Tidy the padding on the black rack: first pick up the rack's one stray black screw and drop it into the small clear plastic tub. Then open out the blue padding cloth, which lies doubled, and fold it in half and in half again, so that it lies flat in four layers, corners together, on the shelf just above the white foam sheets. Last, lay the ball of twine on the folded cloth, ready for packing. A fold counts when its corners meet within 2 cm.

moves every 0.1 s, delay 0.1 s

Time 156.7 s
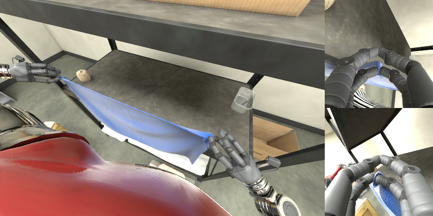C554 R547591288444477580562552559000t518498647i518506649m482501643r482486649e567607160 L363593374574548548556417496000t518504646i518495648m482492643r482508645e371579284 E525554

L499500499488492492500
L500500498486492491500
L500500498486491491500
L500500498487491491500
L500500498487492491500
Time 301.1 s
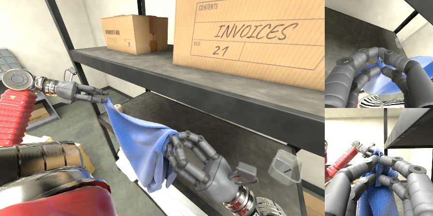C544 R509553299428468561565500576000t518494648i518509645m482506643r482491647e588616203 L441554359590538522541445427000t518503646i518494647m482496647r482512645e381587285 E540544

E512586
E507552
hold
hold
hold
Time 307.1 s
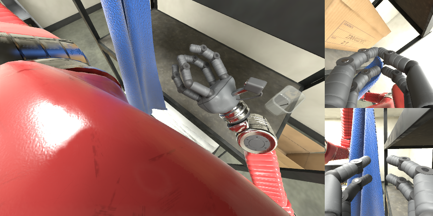C566 R513548304431467565569500573026t518479646i518521646m482521647r482479647e586610205 L482463324600500491494425434000t518503646i518494647m482496646r482513645e387537336 E543566

R502509495499499499500r500498500
R504519490498499498500t500498500i500502500m500502500r500498500
R506525488497499497500t500495500i500505500m500505500r500495500
R506529488496499496500t500498500i500502500m500502500r500498500 L500495499
R505536490495500494500t500495500i500505500m500505500r500495500 L500484499499500499500
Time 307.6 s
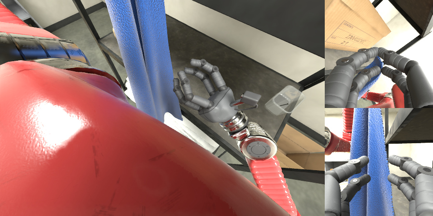C566 R515558300429473565568500574034t518475646i518525646m482525647r482475647e591607195 L482463324600500491494425434000t518503646i518494647m482496646r482513645e387536336 E543566

R505542490494501493500t500498500i500502500m500502500r500498500 L500473499499501498500
R505545491493502492500t500495500i500505500m500505500r500495500 L501466499499501498500
R504546491492502492500t500499500i500502500m500502500r500498500 L501464499499501498500
R503545492492501492500t500496500i500504500m500505500r500495500 L501464499499501498500
R502545492493501492500t500498500i500502500m500502500r500498500 L501464499499500498500
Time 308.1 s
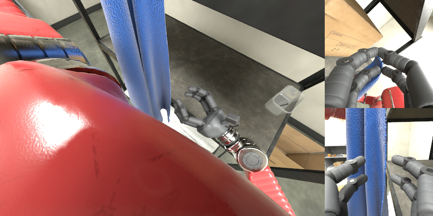C566 R517583295428492569569500572042t518471646i518529647m482529647r482471647e593605181 L482447324599497489490425435000t518503646i518494647m482496646r482513645e393523342 E543566

R501547493493501493500t500495500i500505500m500505500r500495500 L501463499499500498500
R499547494493501493500t500499500i500502500m500502500r500498500 L501463498499501497500e516474509
R498545496493501494500t500496500i500505500m500505500r500495500 L501464499498501497500
R497542497494500495500t500498500i500502500m500502500r500498500 L501464500498501498500
R497532497496500496500t500495500i500505500m500505500r500495500 L501464499499501498500
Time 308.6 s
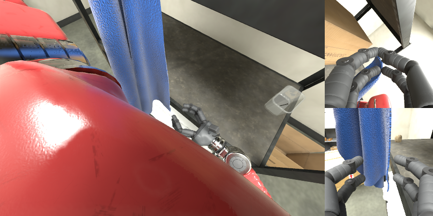C566 R517609293429508570570501571052t518466646i518534647m482534647r482466647e591605176 L483427324599493487487423437000t518503646i518494647m482496646r482513645e402508346 E543566

R498522497497500497500t500493500i500507500m500507500r500493500 L501465498499501497500
R499511499 L500469498
L500475499499500498500
R500499500 L501485500
hold
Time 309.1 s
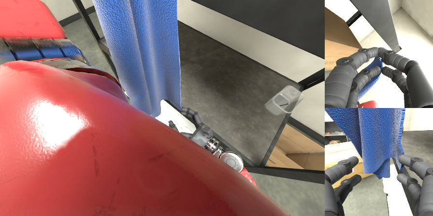C566 R516615292430512570570501571065t518459646i518541646m482541647r482459647e590605175 L483414323599490486484423438000t518503646i518494647m482496646r482513645e408498346 E543566

hold
hold
hold
hold
hold
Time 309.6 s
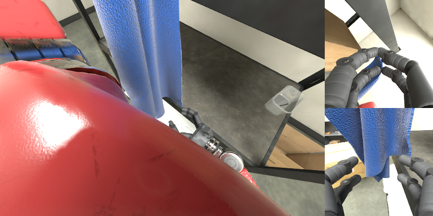C566 R516615292430512570570501571065t518459646i518541646m482541647r482459647e590605175 L483414323599490487484423438000t518503646i518494647m482496646r482513645e408498346 E543566

R500499500
hold
hold
hold
hold
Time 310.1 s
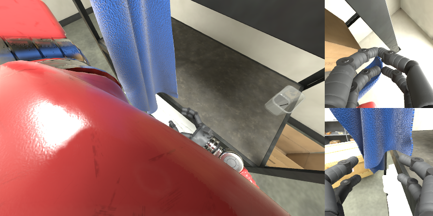C566 R517615292430512570570501571065t518459646i518541646m482541647r482459647e590605175 L483414323599490487484423438000t518503646i518494647m482496646r482513645e408498346 E543566

R500498500
hold
R500499500
hold
hold
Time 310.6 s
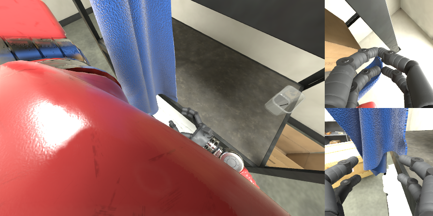C566 R517615292430512570570501571065t518459646i518541646m482541647r482459647e590605176 L483414323599490487484423438000t518503646i518494647m482496646r482513645e408498346 E543566

hold
hold
hold
hold
hold
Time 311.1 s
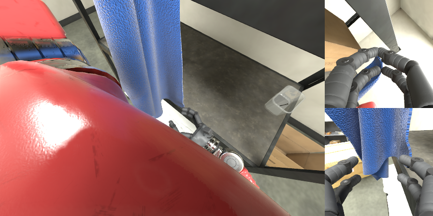C566 R517615292430512570570501571065t518459646i518541646m482541647r482459647e590605176 L483414323599490487484423438000t518503646i518494647m482496646r482513645e408498346 E543566

hold
hold
hold
hold
hold
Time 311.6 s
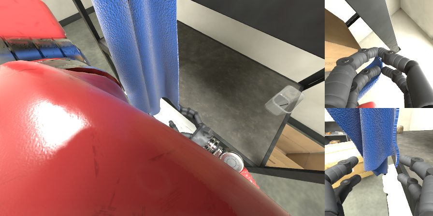C566 R517615292430512570570501571065t518459646i518541646m482541647r482459647e590605176 L483414323599490487484423438000t518503646i518494647m482496646r482513645e408498346 E543566

hold
hold
hold
hold
hold
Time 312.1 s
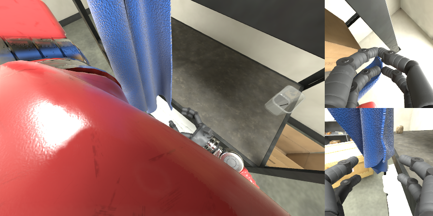C566 R517615292430512570570501571065t518459646i518541646m482541647r482459647e590605176 L483414323599490487484423438000t518503646i518494647m482496646r482513645e408498346 E543566

hold
hold
hold
hold
hold
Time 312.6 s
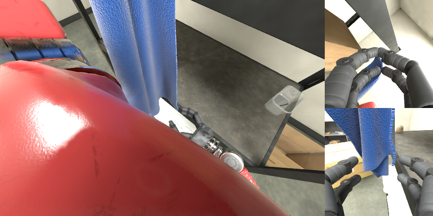C566 R517615292430512570570501571065t518459646i518541646m482541647r482459647e590605176 L483414323599490487484423438000t518503646i518494647m482496646r482513645e408498346 E543566

hold
hold
hold
hold
hold
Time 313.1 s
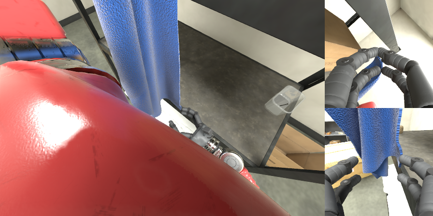C566 R517615292430512570570501571065t518459646i518541646m482541647r482459647e590605176 L483414323599490487484423438000t518503646i518494647m482496646r482513645e408498346 E543566

hold
hold
hold
hold
hold
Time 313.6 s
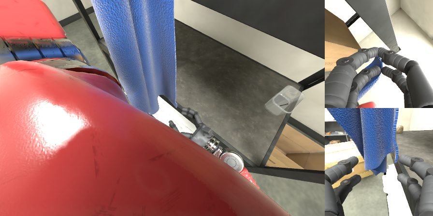C566 R517615292430512570570501571065t518459646i518541646m482541647r482459647e590605176 L483414323599490487484423438000t518503646i518494647m482496646r482513645e408498346 E543566

hold
hold
hold
hold
hold
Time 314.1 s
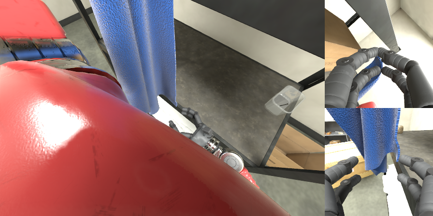C566 R517615292430512570570501571065t518459646i518541646m482541647r482459647e590605176 L483414323599490487484423438000t518503646i518494647m482496646r482513645e408498346 E543566

hold
hold
hold
hold
hold
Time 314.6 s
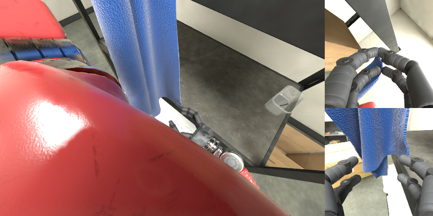C566 R517615292430512570570501571065t518459646i518541646m482541647r482459647e590605176 L483414323599490487484423438000t518503646i518494647m482496646r482513645e408498346 E543566

hold
hold
hold
hold
hold
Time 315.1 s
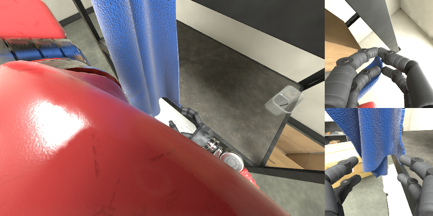C566 R517615292430512570570501571065t518459646i518541646m482541647r482459647e590605176 L483414323599490487484423438000t518503646i518494647m482496646r482513645e408498346 E543566

hold
hold
hold
hold
hold
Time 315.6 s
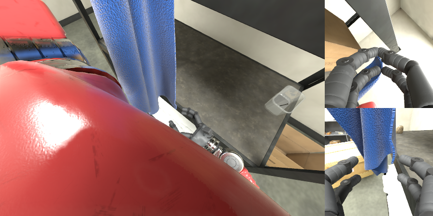C566 R517615292430512570570501571065t518459646i518541646m482541647r482459647e590605176 L483414323599490487484423438000t518503646i518494647m482496646r482513645e408498346 E543566

hold
hold
hold
hold
hold
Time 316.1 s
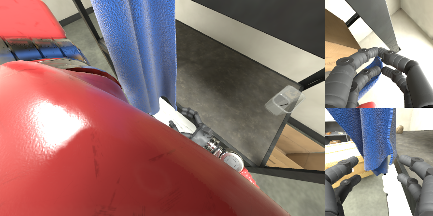C566 R517615292430512570570501571065t518459646i518541646m482541647r482459647e590605176 L483414323599490487484423438000t518503646i518494647m482496646r482513645e408498346 E543566

hold
hold
hold
hold
hold
hold
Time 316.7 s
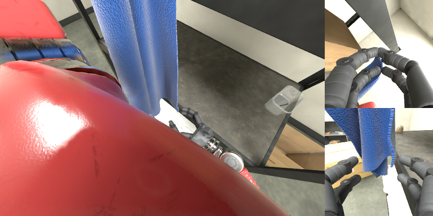C566 R517615292430512570570501571065t518459646i518541646m482541647r482459647e590605176 L483414323599490487484423438000t518503646i518494647m482496646r482513645e408498346 E543566

R502494504499503499500t500504500i500496500m500497500r500503500
R504488509498506498500t500505499i500493499m500493499r500507499
R505485512498507498500t500516498i500478496m500478496r500522496
R504487512498507498500t500501500i500499500m500499500r500501500
R501489514499506498500t500501501i500500501m500501501r500500501
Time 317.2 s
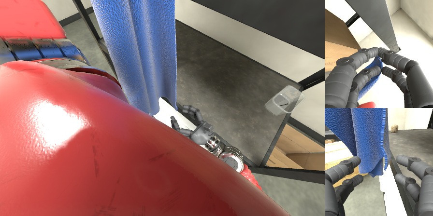C566 R518611296436516575576501565043t518469645i518529645m482529645r482471645e586608176 L483414323599490487484423438000t518503646i518494647m482496646r482513645e408498346 E543566

R497492514499504499500t500500501i500503502m500503502r500497502
R494495514t500504501i500496501m500496501r500504501
R492498513500501500500t500505500m500495500r500505500
R491500511t500505500i500495500m500494500r500505500
R492500510i500496499m500495499r500505499
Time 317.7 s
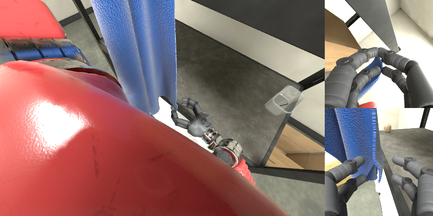C566 R516609304440517578579501561042t518471647i518528647m482529647r482471647e577613182 L483414323599490487484423438000t518503646i518494647m482496646r482513645e408498346 E543566

R495499506t500512497i500483495m500482495r500518495
Rt500502500i500498500m500498500r500502500
Rt500506498i500491498m500491498r500508498
Rt500496501i500507502m500507502r500493502
Rt500497501
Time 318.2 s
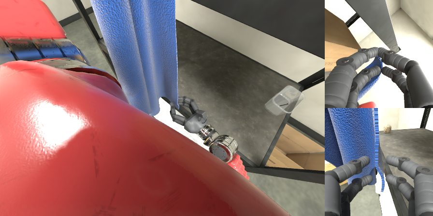C566 R515609306440517578579500561024t518479645i518519645m482519645r482481645e576614184 L483414323599490487484423438000t518503646i518494647m482496646r482513645e408498346 E543566

hold
Ri500503501r500497501
hold
hold
hold
hold
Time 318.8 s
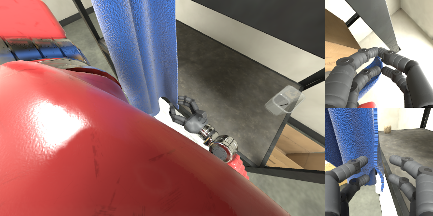C566 R515609306440517578579500561034t518475646i518525647m482524646r482475647e576614184 L483414323599490487484423438000t518503646i518494647m482496646r482513645e408498346 E543566

hold
hold
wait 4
R499497500t500504500i500496500m500497500r500504500
R499495501t500504499i500494499m500494499r500506499
Rt500514495i500479493m500479493r500521493
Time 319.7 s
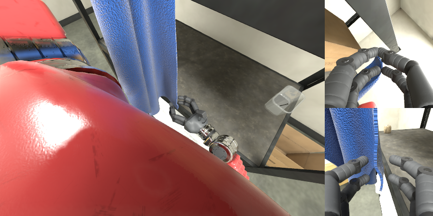C566 R514608306440517578579500561028t518478646i518522646m482522646r482478647e576614184 L483414323599490487484423438000t518503646i518494647m482496646r482513645e408498346 E543566

R500497500t500501500i500499500m500499500r500501500
Rt500502501i500500501m500500501r500501501
Rt500499503i500502504m500503504r500498504
Ri500498501r500502501
Rt500504500i500496500m500496500r500504500
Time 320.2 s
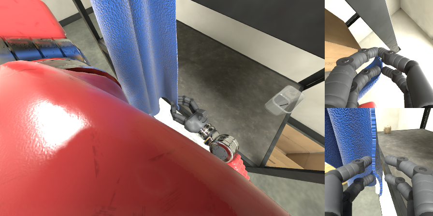C566 R514608306440517578579500561017t518483647i518516647m482516647r482485647e575614184 L483414323599490487484423438000t518503646i518494647m482496646r482513645e408498346 E543566

Rt500505500i500495500m500495500r500506500
Rt500505500i500495500m500494500
Rt500504500r500505500
Rt500505500i500495500m500495500r500505500
Rt500505500i500495500m500494500r500505500
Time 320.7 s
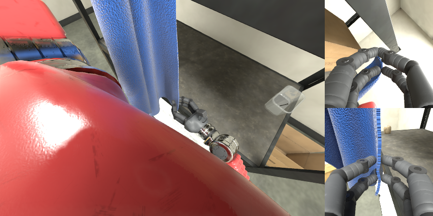C566 R514608306440517578579500561004t518490646i518510647m482510647r482491647e576614184 L483414323599490487484423438000t518503646i518494647m482496646r482513645e408498346 E543566

Rt500505500i500495500m500494500r500506500
Rt500506500i500494500m500493499r500507499
Rt500507499i500493499m500491498r500509498
Rt500506497i500491496m500490495r500510495
Rt500520489i500473485m500471484r500529484
Rt500530481i500459471m500457470r500542470
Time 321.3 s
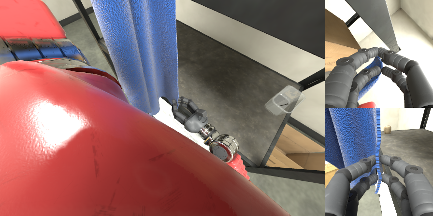C566 R514608306440517578579500561000t518492648i518508648m482509648r482492648e575614184 L483414323599490487484423438000t518503646i518494647m482496646r482513645e408498346 E543566

Rt500535476i500454464m500452462r500548462
hold
Rt501534477i500455465m500453463
Rr500547463
hold
hold
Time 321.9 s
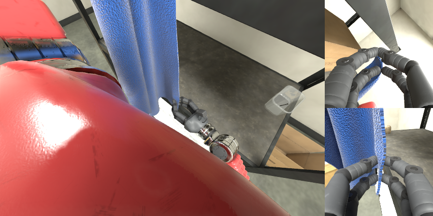C566 R514608306440517578579500561000t518494647i518508647m482508648r482492648e575614184 L483414323599490487484423438000t518503646i518494647m482496646r482513645e408498346 E543566

hold
hold
hold
hold
L499499500
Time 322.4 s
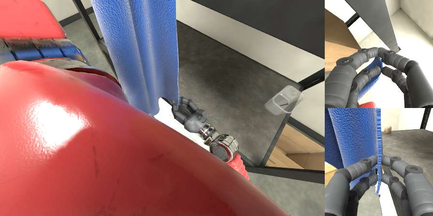C566 R515608306440517578579500561000t518494647i518508647m482508648r482492648e576614184 L483414323599490487484423438000t518503646i518494647m482496646r482513645e408498346 E543566

hold
hold
hold
hold
hold
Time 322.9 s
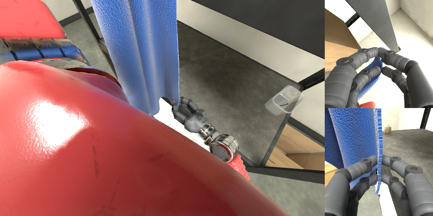C566 R515608306440517578579500561000t518494647i518508647m482508648r482492648e576614184 L483414323599490487484423438000t518503646i518494647m482496646r482513645e407498346 E543566

hold
hold
hold
hold
hold
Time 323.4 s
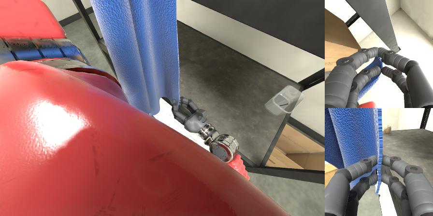C566 R514608306440517578579500561000t518494647i518508647m482508648r482492648e575614184 L483414323599490487484423438000t518503646i518494647m482496646r482513645e407498346 E543566

hold
hold
hold
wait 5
Re494503498
Re484506496
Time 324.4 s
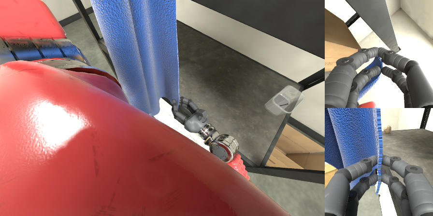C566 R514608306440517578579500561000t518494647i518508647m482508648r482492648e575614184 L483414323599490487484423438000t518503646i518494647m482496646r482513645e407498346 E543566

Re476507495
Re474507495
hold
hold
hold
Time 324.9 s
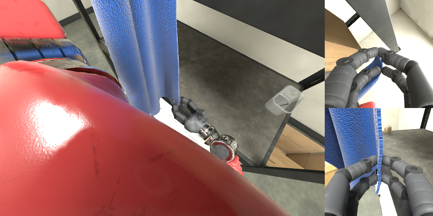C566 R514607306440517578579500561000t518494647i518508647m482508648r482492648e566617182 L483413323599490487484423438000t518503646i518494647m482496646r482513645e408498346 E543566

hold
hold
hold
hold
hold
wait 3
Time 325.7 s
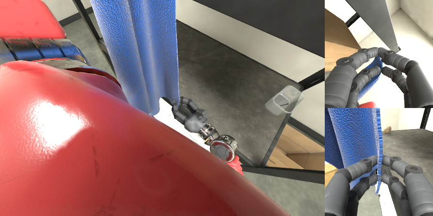C566 R514607306440517578579500561000t518494647i518508647m482508648r482492648e566617182 L483413323599490487484423438000t518503646i518494647m482496646r482513645e408498346 E543566

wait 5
E498500
E482497
E456493
E434489
E429489
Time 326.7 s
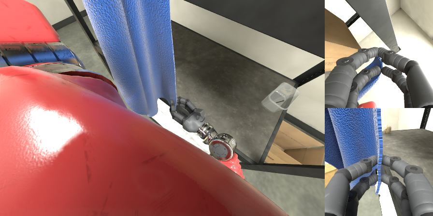C565 R508607307432517572573500569000t518494647i518508647m482508648r482492648e571617189 L475414321599490496490423437000t518503646i518494647m482496646r482513645e397498336 E537565

E448492
hold
hold
hold
hold
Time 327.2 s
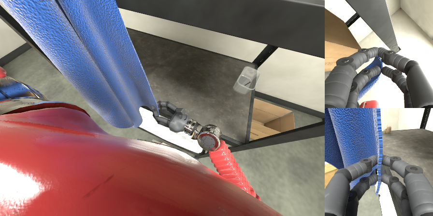C563 R492608307418517555556500583000t518494647i518508647m482508648r482492648e580617205 L457414313598490518504423436000t518503646i518494647m482496646r482513645e378498311 E525563

hold
hold
R503498499501499500500e502499498 L489507504501498501500
R507497498501499501500e508497498 L478517508502497502500
R509497497501498502500e515495499 L469524511502496502500
R511496497502498503500e519494500 L466528513503494503500
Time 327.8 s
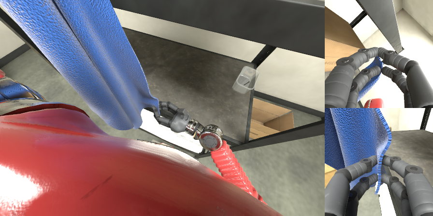C563 R494607306417515554554500584000t518494647i518508647m482508648r482492648e583616205 L449421316597491522508425435000t518503646i518494647m482496646r482513645e374505309 E525563

R512496497502498502500 L465529514503494504500
R512495497502498502500 L465529514503494504500
R511495497502498502500 L465528514503495503500
R512496497501498503500 L465528514503495503500
R512496497501497503500 L465528514503494504500
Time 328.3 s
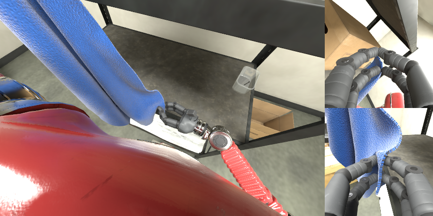C563 R501605304415510551551500586000t518494647i518508647m482508648r482492648e592613205 L430437324595495532519430432000t518503646i518494647m482496646r482513645e366521303 E525563

R512496497502497502500 L465529514503494504500
R512496497502498502500 L465529514503494504500
R511496497502498503500e505496497 L465528514502494504500e493523486
R512496497502498502500e508495496 L466530514502494504500
R511497497503499501500e507495495 L468531514503494504500
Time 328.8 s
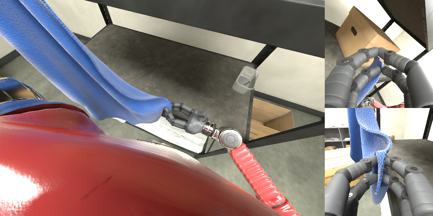C563 R507604303412505548548499588000t518494647i518508647m482508648r482492648e598610203 L411454333591500542532435431000t518503646i518494647m482496646r482513645e362534296 E525563

R510498497506500499500 L470533513503494505500
R509500496508501497500 L472536512502495506500
R508501495509502496500 L475538511502495506500
R508502496510502495500 L477538511502494506500
R508503496510502495500 L478539510502494507500
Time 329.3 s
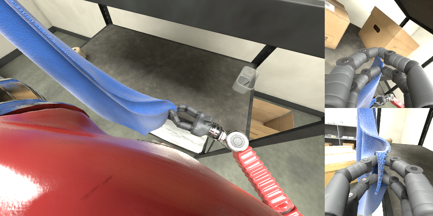C563 R512604301413503550549484586000t519494647i518508647m482508648r482492648e599608198 L397474340586506551545442432000t518503646i518494647m482496647r482512645e361548288 E525563

R508503496510503495500 L477540511502495507500
R507502496510503495500 L477539511501495507500e501520483
R507502496511503494500 L478539510501495507500e501518482
R508502496511503494500 L478540511502494507500
R508502496510503495500 L478539511502494507500
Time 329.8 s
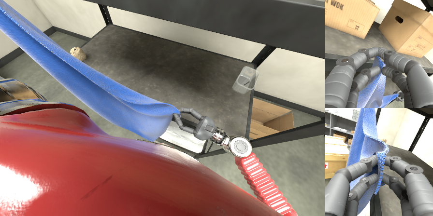C563 R516606299416502555550463578000t519494647i518507647m482508648r482492648e598607191 L384497346579514560558451435000t518503646i518494647m482496647r482512645e362560279 E525563

R507502496510502495500 L477539511502494507500
R507503496510502495500 L477539511502495506500
R508502496510503494500 L478538510501495506500r500459473
R508502496510503494500 L479540511501495507500e505516486
R508501496509503494500 L484540510501495506500e506516485
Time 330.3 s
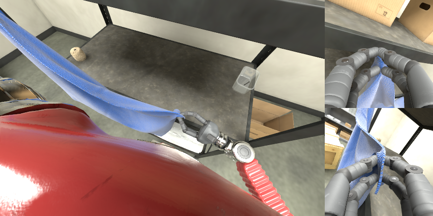C563 R521608297419500559549444567000t519494647i518507647m482508648r482492648e595607185 L372518352571521567569461439000t518503646i518494647m482496647r482512645e365569273 E525563

R508501497507503494500 L488543510500495506500
R509499497505502493500 L494541509499497505500
R510499497504502493500 L498542509498498505500
R510499497504503492500 L500542508498498505500
R510498497504503492500 L500542508498498505500
